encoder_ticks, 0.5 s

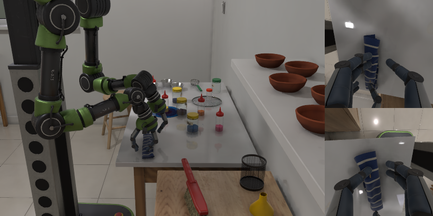R joints -34 -18 120 -14 -77 -151, 324 -74 34, -19 -2 -98, -98 -8 19, 31, tips 0 -24 146, 12 23 147, -12 23 147. L joints -35 -14 120 -21 -80 -141, 361 57 60, -11 -1 -99, 99 8 -11, 31, tips 0 25 146, 12 -23 147, -12 -24 147. Torso joints 618. Base. Camera 507 -1347 728, -7 93 -37, 100 7 -1
1661,1841,3417,1885,1174,332,31,0,-24,146,12,23,147,-12,23,147,1645,1893,3418,1806,1135,443,31,0,25,146,12,-23,147,-12,-24,147,618,0,0,2048

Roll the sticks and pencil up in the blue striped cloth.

1649,1847,3404,1880,1179,345,31,0,-24,146,12,23,147,-12,24,147,1645,1893,3418,1806,1135,443,31,0,25,146,12,-23,147,-12,-24,147,618,0,0,2048
